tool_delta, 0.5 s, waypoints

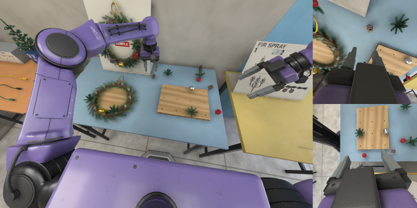R 381 338 293, -57 82 1, 2 0 100, 94. L -32 429 507, 0 100 -2, 100 0 1, 49. Base. Camera 573, 0 86 52, 100 0 0

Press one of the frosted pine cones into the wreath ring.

R500500500 L509507510500501500500
